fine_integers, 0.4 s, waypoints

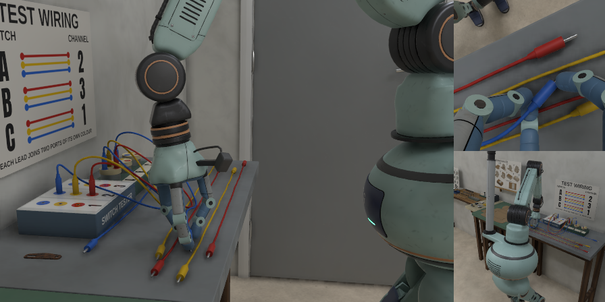R 377 193 17, -18 1 -98, 81 58 -14, 17, tips 0 -5 145, 34 19 145, -4 3 146. Base. Camera 224 885 308, 13 -97 -22, -99 -14 0
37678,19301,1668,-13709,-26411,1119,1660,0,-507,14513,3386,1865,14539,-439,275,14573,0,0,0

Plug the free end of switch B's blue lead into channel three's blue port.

37505,19408,2355,-12694,-24615,-4457,2216,0,-884,14702,3390,2117,14791,-726,432,14658,15,-1,0
